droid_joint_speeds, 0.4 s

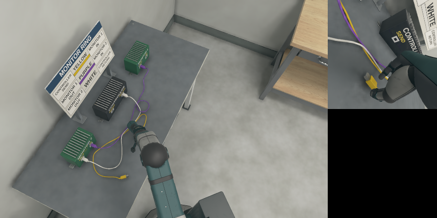R joints 93 57 96 -14 -32, 19 -626 33, -33 -13 -94, 38 -93 -1, 16, tips 16 25 125, 16 68 126, 6 44 74. Torso joints 713. Base. Camera 147 -34 1454, -20 -41 -89, -93 36 3

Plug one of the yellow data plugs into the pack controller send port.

[-0.01, 0.08, -0.04, -0.05, 0.01, 0.84, 0.000, 0.000, 0.000, 0.000, 0.000, 0.000, 0.000, 0.000, 0.000, 0.000, 0.000, 0.000, 0.000]
